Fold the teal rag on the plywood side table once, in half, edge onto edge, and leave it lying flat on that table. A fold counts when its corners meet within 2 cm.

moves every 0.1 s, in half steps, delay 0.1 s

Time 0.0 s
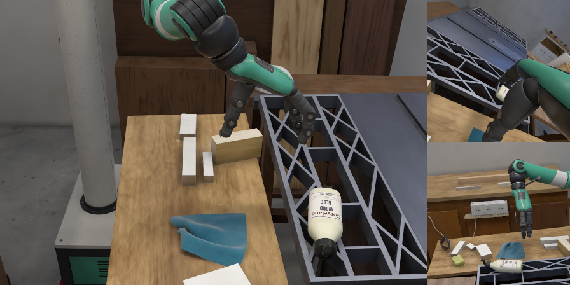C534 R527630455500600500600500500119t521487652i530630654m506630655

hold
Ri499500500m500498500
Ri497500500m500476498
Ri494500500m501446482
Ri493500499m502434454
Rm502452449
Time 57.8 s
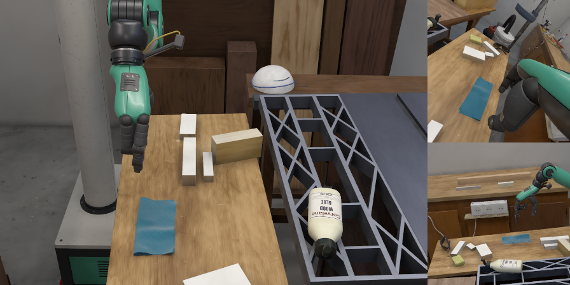C534 R468645457500600498502498400040t521516653i522599655m509555593

done
